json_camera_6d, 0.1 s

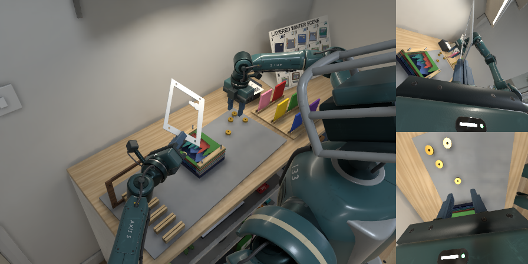R 146 -87 1174, -4 72 69, 71 51 -49, 40. L -48 14 854, 43 -59 68, 69 -27 -67, 1. Base. Camera 1694, 3 -72 -69
{"right": {"position": [0.146, -0.087, 1.174], "rotation": [0.707, -0.467, 0.531, 0.706, 0.507, -0.494], "gripper": 0.040}, "left": {"position": [-0.048, 0.014, 0.854], "rotation": [-0.581, -0.758, -0.297, 0.693, -0.269, -0.669], "gripper": 0.001}, "base": [0.000, 0.000, 0.000]}

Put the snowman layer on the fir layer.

{"right": {"position": [0.146, -0.087, 1.174], "rotation": [0.707, -0.467, 0.531, 0.706, 0.507, -0.494], "gripper": 0.040}, "left": {"position": [-0.036, 0.009, 0.869], "rotation": [-0.682, -0.670, -0.292, 0.642, -0.359, -0.678], "gripper": 0.000}, "base": [0.000, 0.000, 0.000]}
